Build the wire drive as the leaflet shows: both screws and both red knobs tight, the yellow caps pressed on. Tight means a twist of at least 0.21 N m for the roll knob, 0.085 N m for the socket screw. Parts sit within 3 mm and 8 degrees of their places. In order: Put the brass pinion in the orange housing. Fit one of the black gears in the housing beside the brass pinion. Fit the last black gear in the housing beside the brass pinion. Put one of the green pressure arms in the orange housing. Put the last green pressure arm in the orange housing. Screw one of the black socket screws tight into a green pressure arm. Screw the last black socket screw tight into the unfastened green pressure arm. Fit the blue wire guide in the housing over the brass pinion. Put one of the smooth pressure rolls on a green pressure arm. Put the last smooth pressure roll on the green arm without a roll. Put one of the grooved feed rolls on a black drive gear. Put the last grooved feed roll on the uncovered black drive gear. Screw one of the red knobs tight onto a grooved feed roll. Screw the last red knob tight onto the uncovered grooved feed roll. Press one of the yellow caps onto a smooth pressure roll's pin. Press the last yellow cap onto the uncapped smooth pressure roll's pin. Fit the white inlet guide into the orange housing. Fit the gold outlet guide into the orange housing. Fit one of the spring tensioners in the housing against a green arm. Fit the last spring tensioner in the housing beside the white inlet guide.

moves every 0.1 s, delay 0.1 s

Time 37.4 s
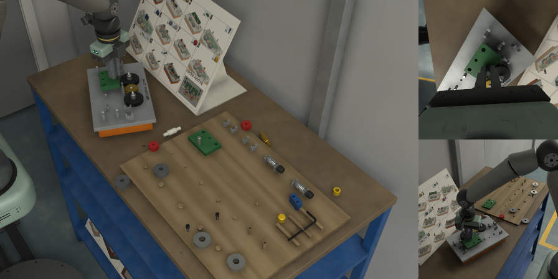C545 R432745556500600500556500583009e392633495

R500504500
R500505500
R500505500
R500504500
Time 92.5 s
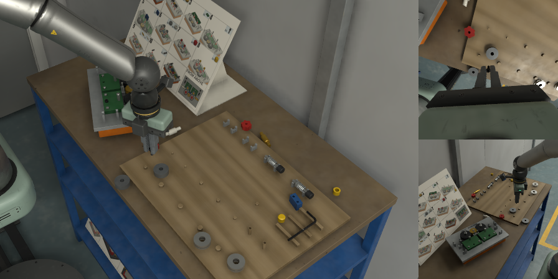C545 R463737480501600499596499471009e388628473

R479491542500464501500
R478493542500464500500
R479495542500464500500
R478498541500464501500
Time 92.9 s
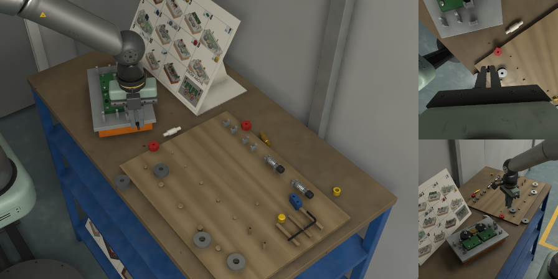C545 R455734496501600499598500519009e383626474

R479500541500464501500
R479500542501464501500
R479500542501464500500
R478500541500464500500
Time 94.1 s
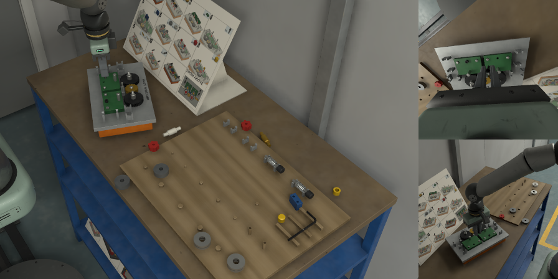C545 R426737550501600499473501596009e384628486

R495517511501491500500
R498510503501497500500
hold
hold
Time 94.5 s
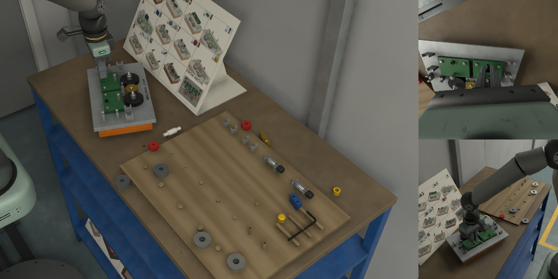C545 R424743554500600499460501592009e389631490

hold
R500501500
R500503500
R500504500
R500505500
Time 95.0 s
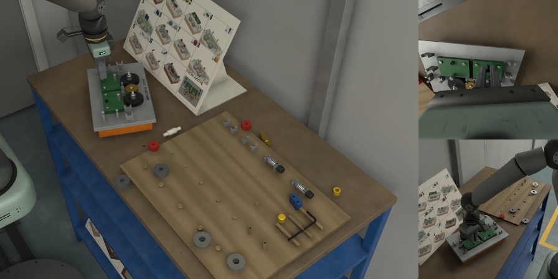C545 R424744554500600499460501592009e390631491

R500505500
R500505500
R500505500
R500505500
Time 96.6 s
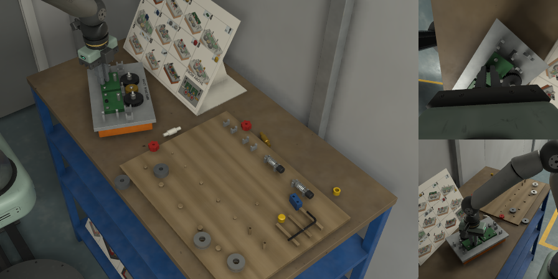C545 R424748554500600499575501566009e386631496

R500502501500560499500
R500502501500560499500
R500502501500560499500
R500502501501559499500
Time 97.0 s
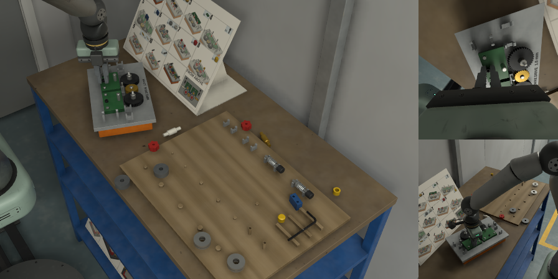C545 R424748554501600499598499482009e383631499

R500502501501560499500
R500502501501560500500
R500502501500560500500
R500501501500560499500
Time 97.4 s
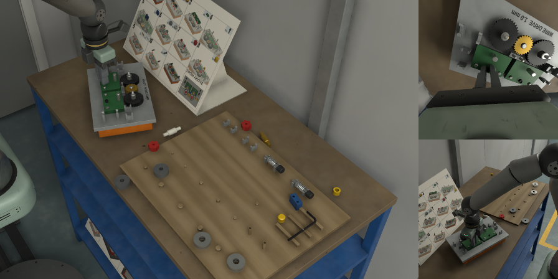C545 R424748554500600499557499418009e381631500

R500501501500559499500
R500501500501559499500
R500501500501560499500
R500501500500560499500
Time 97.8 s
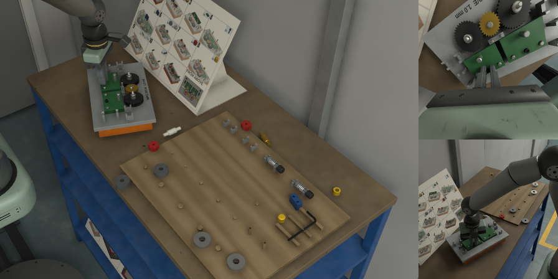C545 R424748554500600499460500408009e377631503

R500501500500559500500
R500501500500560499500
R500501500500560499500
R500501500500559499500
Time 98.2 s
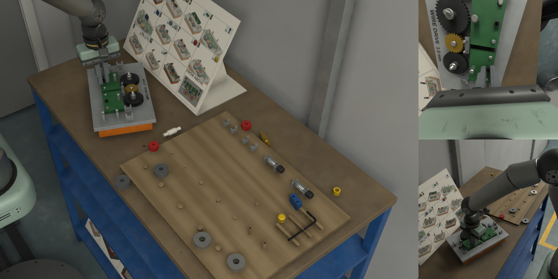C545 R424748554500600499407500464009e374632506

R500501500500555499510
R500501500500535499508
hold
hold
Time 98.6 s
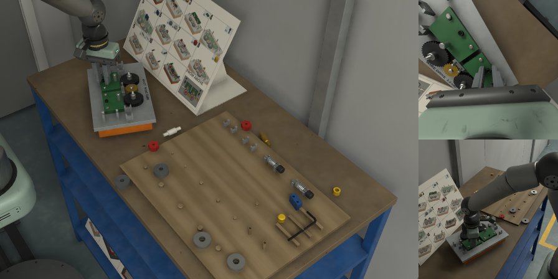C545 R424748554500600499404501527017e371632508

R501500500500496500500
R500500500500475501500
R500500500500453501500
R500500500500443500500
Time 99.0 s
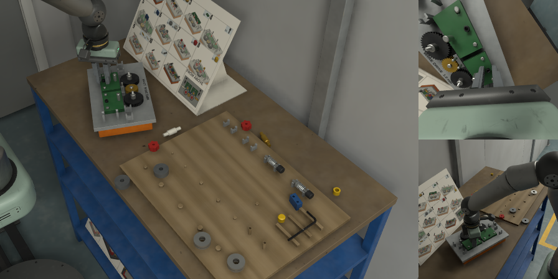C545 R424748554500600499400500491017e373632507

R500500500500441500500
R500500500500441501500
R500500500500440501500
R500500500500440501500
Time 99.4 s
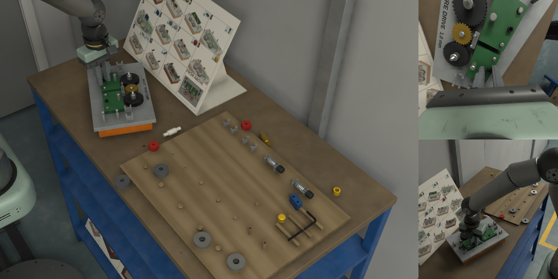C545 R424748554501600499436500423017e375631505

R500500500500441501500
R500500500500441501500
R500500500500441500500
R500500500500442500500
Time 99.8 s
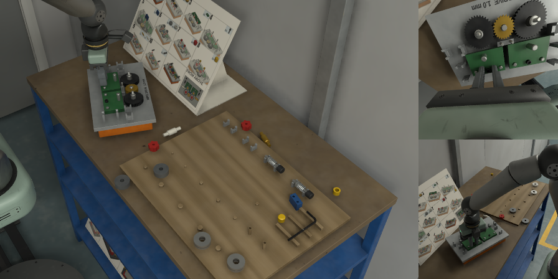C545 R424748554500600499521499402017e379631502

R500500500499441501500
R500500500499441501500
R500500500500441501500
R500500500500441500500
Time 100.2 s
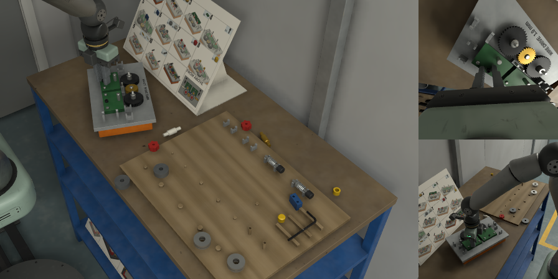C545 R424748554500600499594500466017e383631499

R500500500500441500500
R500500500500441501500
R500500500500441501500
R500500500500441501500
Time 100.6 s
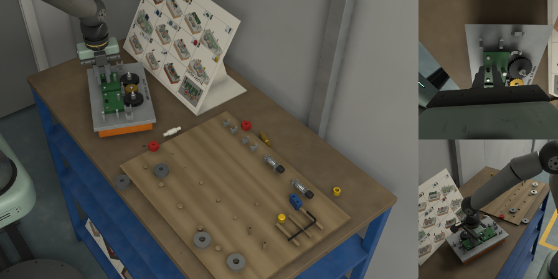C545 R424748554500600499585500552017e387631496

R500500500500441500500e505501497
R501501500500441500500
R499501500500441501500
R500500500500441501500
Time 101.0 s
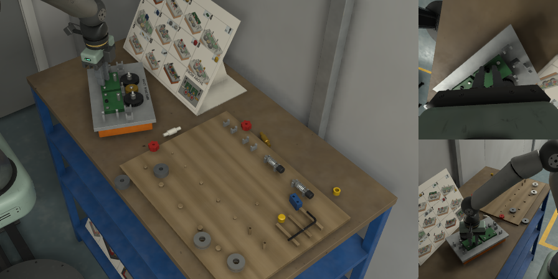C545 R424748554500600499523501597017e389632495

R500500500500445500483
R500500500500466500500
hold
R500500500500498500500
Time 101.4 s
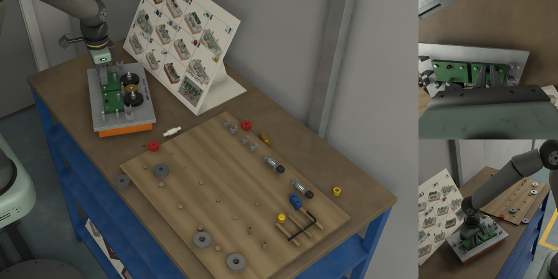C545 R424748554500600499461501592009e392632492

R500500500500504500500
R500500500500525500500
R500500500500548499500
R500500500500557499500
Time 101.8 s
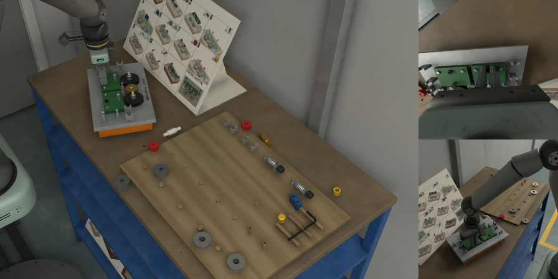C545 R424748554500600499485501599009e391632493

R500500500500559499500
R500500501500559500500
R500500501500559499500
R500500501500559499500
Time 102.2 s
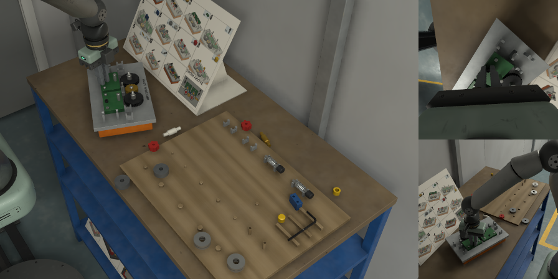C545 R424748554500600499576500565009e387631496

R500500501500559499500
R500500501500559500500
R500500501500559499500
R500500501500559499500
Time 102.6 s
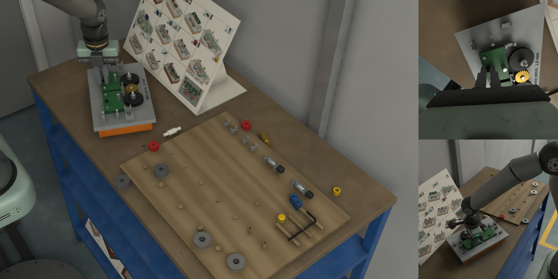C545 R424748554500600499598500482009e383631499

R500500501500559499500
R501500501500559499500
R501500501500559499500
R501500501500560499500
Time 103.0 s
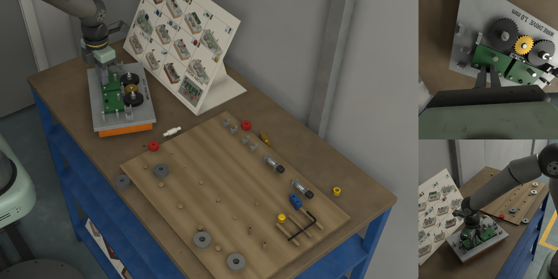C545 R424748554500600499547499412008e380631501

R501500501500560499500
R501500501500559499500
R501500500500559499500
R501500500500559499500
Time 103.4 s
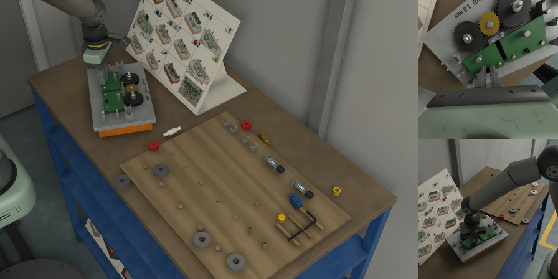C545 R424748554500600499470499404008e378631503

R501500500500559499500
R501500500499559499500
R501500500499559499500
R500500500500560499500
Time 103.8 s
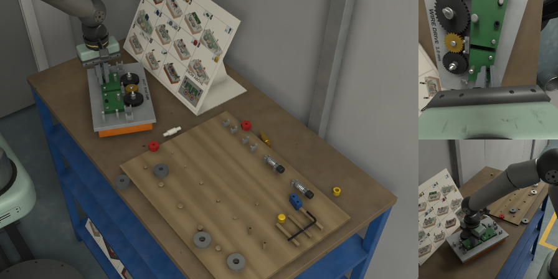C545 R424748554500600499403500474008e374632506

R500500500500556499500
R500500500499534499500
hold
R500500500500502500500
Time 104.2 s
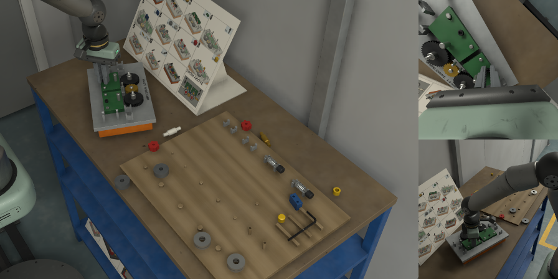C545 R424748554500600499404500527008e371632508

hold
hold
R500500500500499500510
R500500500500500500509
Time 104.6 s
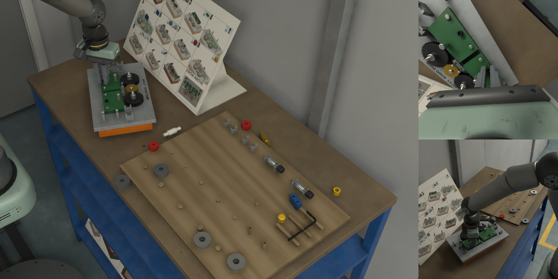C545 R424748554500600499404500527008e371632508

hold
hold
R500500500500495500500
R500500500500475500500
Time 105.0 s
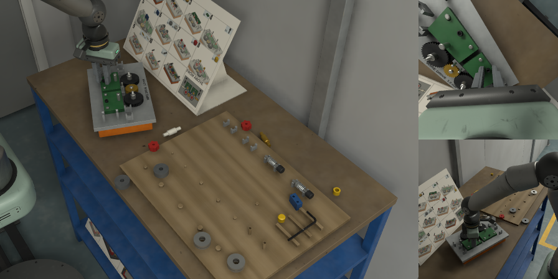C545 R424748554500600499404500526017e371632508

R500500500500454500500
R501500499500445500500
R500500500499443501500
R500500500499443501500
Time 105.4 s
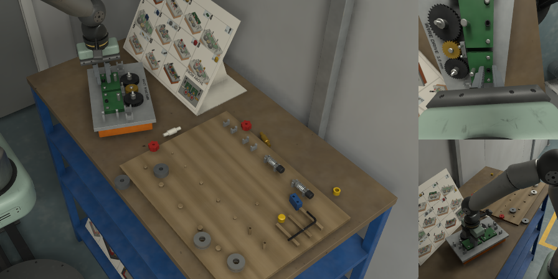C545 R424748554501600499408500460017e374632506

R500500500500443501500
R500500500500443501500
R500500500500442501500
R500500500500443501500
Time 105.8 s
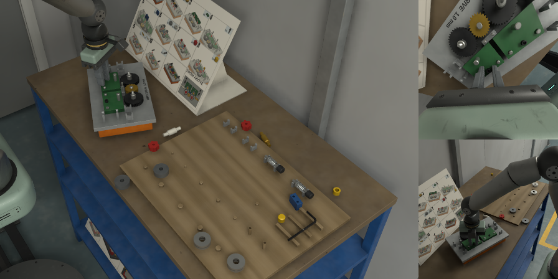C545 R424748554500600499483499402017e378631503

R500500500500443500500
R500500500500443500500
R500500500500443501500
R500500500500443501500
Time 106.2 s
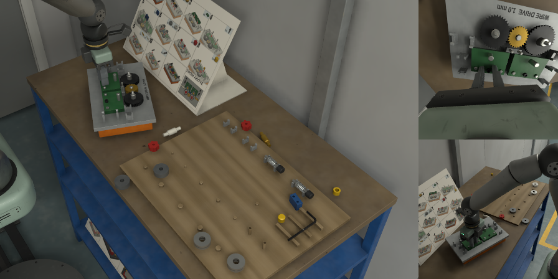C545 R424748554501600499555499417017e380631501

R500500500500442501500
R500500500500442500500
R500500500500443500500
R500500500500443500500
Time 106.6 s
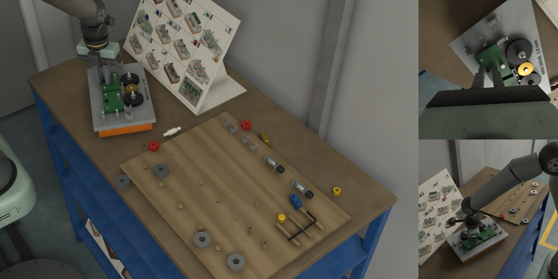C545 R424748554500600499600500500017e384631498

R500500500499443501500
R500500500499443501500e505501498
R500500500500443501500
R500500500500443501500
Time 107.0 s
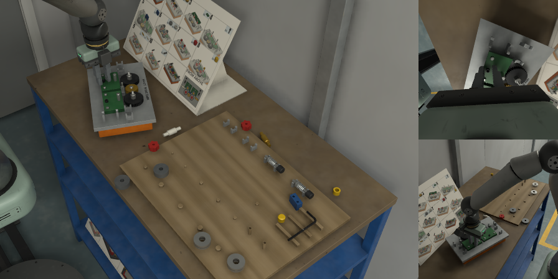C545 R424748554500600499572501569017e387631496

R501501500500442500500
R500501500500443500500
R499500499500443501500
R500500500500443501500
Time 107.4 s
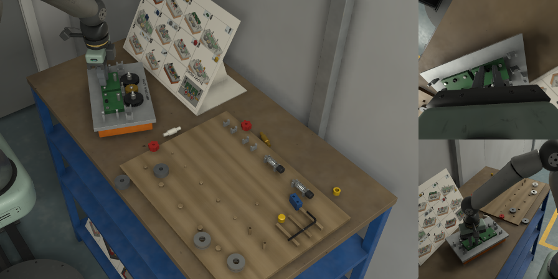C545 R424748554501600499494501600017e390632494

R500500500500446501483
R500500500500467500500
R500500500500489500500
hold
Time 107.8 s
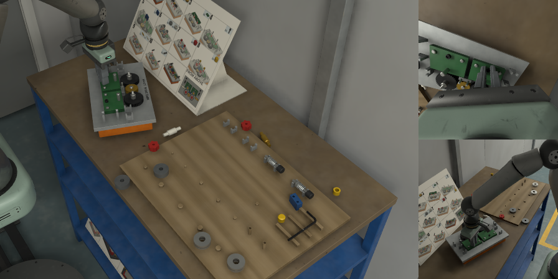C545 R424748554500600499436501577009e394633491

R500500500500504500500
R500500500500525500500
R500500500500548499500
R500500500500557499500
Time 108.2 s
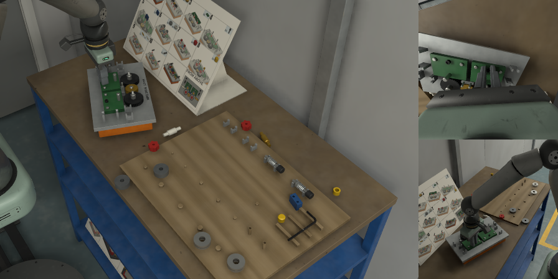C545 R424748554500600499469501595009e392632493

R500500500500558499500
R500500500500559499500
R500500500500559499500
R500500501500559499500
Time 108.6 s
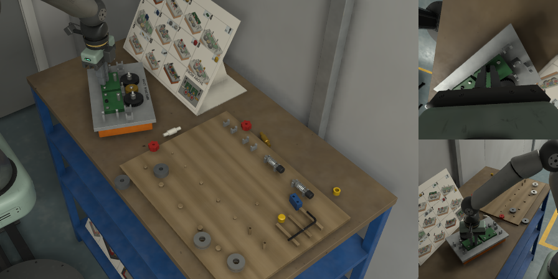C545 R424748554500600499555501584009e388631495

R500500501500559499500
R500500501500559499500
R500500501501559499500
R500500501501559499500
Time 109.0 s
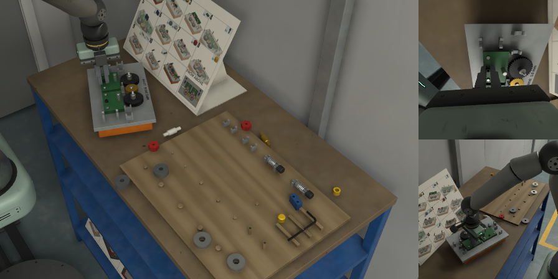C545 R424748554500600499598500520009e385631497

R500500501500559499500
R500500501500560499500
R500500501500559499500
R501500501500559499500
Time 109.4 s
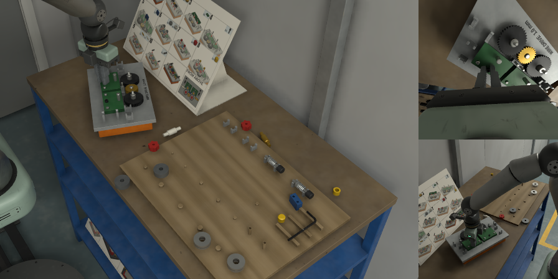C545 R424748554500600499577499436009e382631500

R501500501500559499500
R501500501500559499500
R501500501500559499500
R501500500500559499500
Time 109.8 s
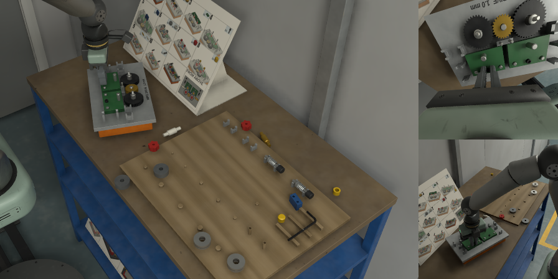C545 R424748554500600499487499401009e378631503

R501500500500560499500
R501500500500559499500
R501500500500559498500
R501500500500559498500
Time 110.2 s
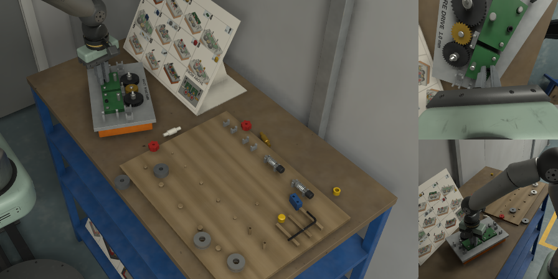C545 R424748554500600499420499439009e376632505

R500500500500560499500
R500500500500559499500e488503511
R500500500500555499500
R500500500500534499500
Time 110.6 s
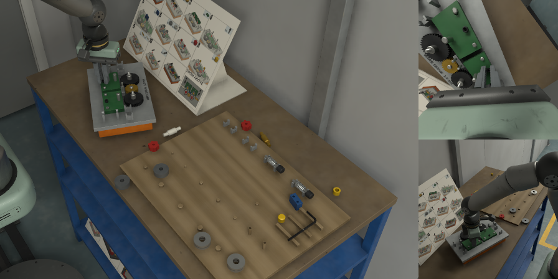C545 R424748554500600499406500534009e370633509

R500500500500512500500
hold
hold
R500500500500499500510
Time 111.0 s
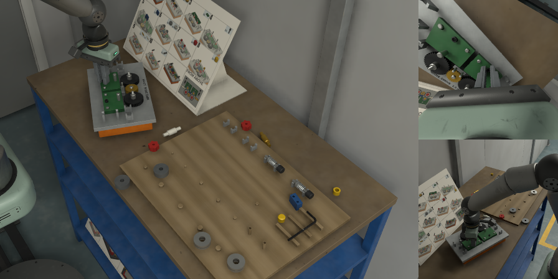C545 R424748554500600499410500544009e369633510

R500500500500499500508
hold
hold
R500500500500496500500
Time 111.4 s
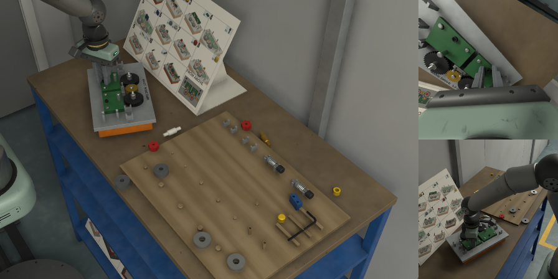C545 R424748554500600499410500543017e370633510

R500500500500475500500
R500500500500453500500
R500500500500443500500
R500500500499441501500
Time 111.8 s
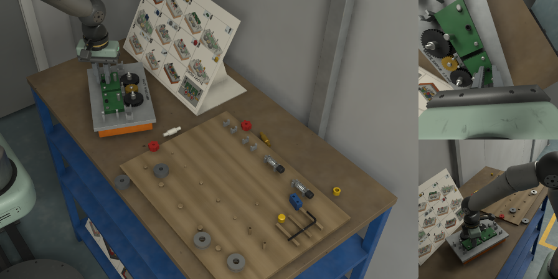C545 R424748554501600500401501485017e372632507

R500500500499441501500
R500500500500441501500
R500500500500441501500
R500500500500441501500
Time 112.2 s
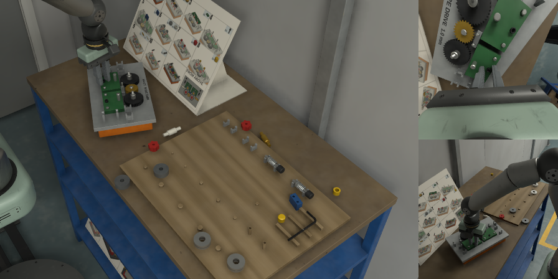C545 R424748554500600499450499413017e376631504

R500500500500441501500
R500500499500441501500
R500500500500441500500
R500500500500441500500
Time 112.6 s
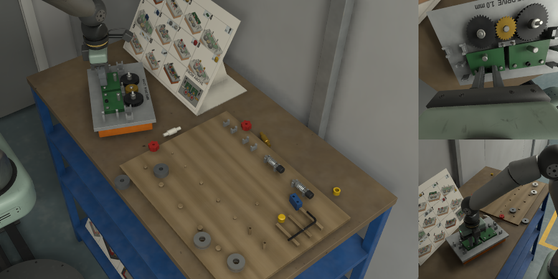C545 R424748554501600499536499407017e380631501

R500500500500441501500
R500500500500441501500
R500500500500441501500
R500500500499441500500
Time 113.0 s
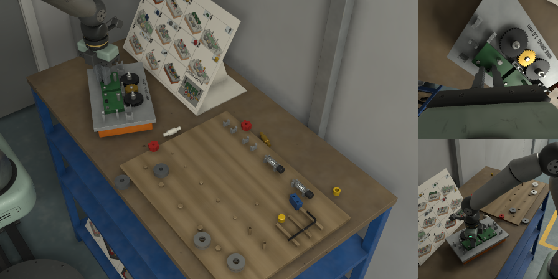C545 R424748554500600499592500461017e382631499

R500500500500441500500
R500500500500441501500
R501500500500441501500
R500500501500441501500
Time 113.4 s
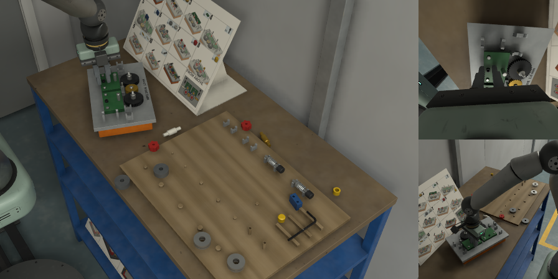C545 R424748554500600499582500557017e387631496

R499500500500441500500
R500501500500441500500
R500501500500441501500
R500500500500441501500
